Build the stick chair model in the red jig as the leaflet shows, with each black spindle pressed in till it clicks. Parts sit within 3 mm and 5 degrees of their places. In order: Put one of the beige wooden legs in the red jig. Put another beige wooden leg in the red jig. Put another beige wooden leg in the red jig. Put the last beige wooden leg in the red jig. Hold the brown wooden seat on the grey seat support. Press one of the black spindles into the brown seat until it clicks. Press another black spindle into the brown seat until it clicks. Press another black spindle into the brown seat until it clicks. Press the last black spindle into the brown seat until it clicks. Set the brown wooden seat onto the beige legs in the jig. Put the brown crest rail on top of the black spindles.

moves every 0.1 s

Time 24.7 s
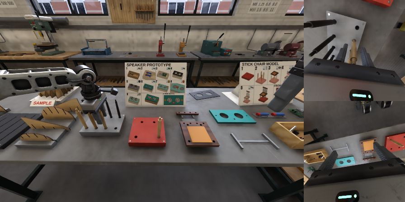C536 R578536289500600500400500499110e618494230 L441590333500600500501500400040e393525279 E500535

hold
L500500500
L500500500500500500460
hold
hold
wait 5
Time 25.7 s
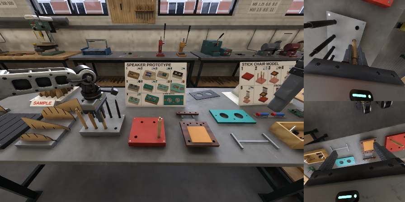C536 R578536289500600500400500499110e617494230 L441590333500600500501500400015e393525280 E500535

L500495500
L500489499
L500483500
L500479500
L501476500
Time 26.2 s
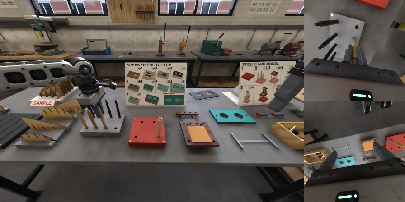C536 R578536289500600500400500499110e617494230 L441582333500600500501500400015e393523279 E500535

L503475501
L513479500
L524486499
L532493499e518491513
L535497500e521493515
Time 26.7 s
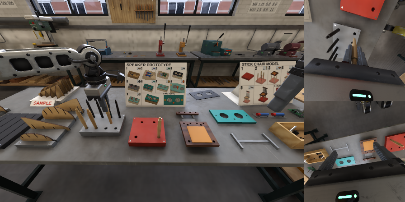C536 R578536289500600500400500499110e617494230 L452574333500600500501500400015e398518282 E500535

L537500501e524494516
L539501502
L539500504
L539500506
L538501509
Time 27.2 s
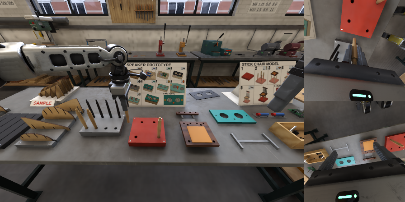C536 R578536289500600500400500499110e618494230 L473574335500600500501500400015e413516292 E500535

L536501511
L534500512
L533499511
L533500510
L532501509
